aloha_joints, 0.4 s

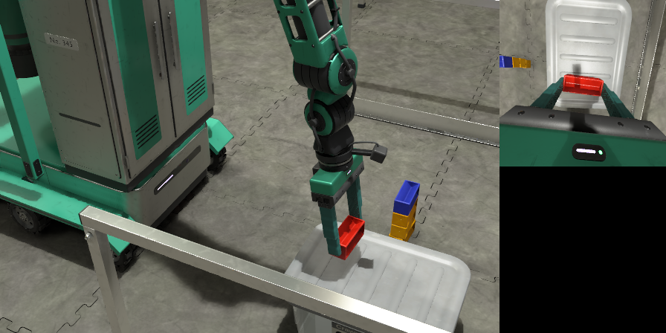R joints 15 92 10 81 9 -3 -11, 848 -140 246, 17 -2 -99, -9 -100 0, 88. Camera 1137 -1006 1078, -40 70 -59, 88 47 -5
[0.254, 1.599, 0.182, 1.406, 0.150, -0.047, -0.195, 0.69]

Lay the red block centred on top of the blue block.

[0.177, 1.598, 0.221, 1.402, 0.198, -0.042, -0.140, 0.62]
